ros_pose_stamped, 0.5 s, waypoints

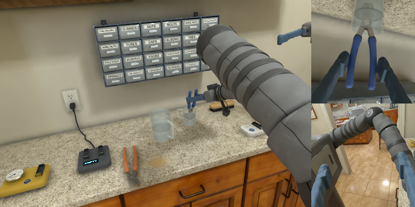R 344 -228 433, -12 98 -14, 99 12 -3, 124. L 711 -87 157, 91 6 -40, -5 100 4, 53. Camera 12 525 533, 80 -45 -39, -52 -85 -8
right_pose: {position: {x: 0.3438, y: -0.2277, z: 0.4330}, orientation: {x: -0.508, y: -0.557, z: -0.427, w: 0.500}}
right_gripper: {position: 0.1240}
left_pose: {position: {x: 0.7111, y: -0.0872, z: 0.1569}, orientation: {x: -0.010, y: 0.837, z: 0.032, w: 0.546}}
left_gripper: {position: 0.0534}

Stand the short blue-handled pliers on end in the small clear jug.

right_pose: {position: {x: 0.3437, y: -0.2277, z: 0.4331}, orientation: {x: -0.508, y: -0.557, z: -0.427, w: 0.500}}
left_pose: {position: {x: 0.7122, y: -0.0870, z: 0.1301}, orientation: {x: -0.010, y: 0.837, z: 0.031, w: 0.546}}
left_gripper: {position: 0.0936}
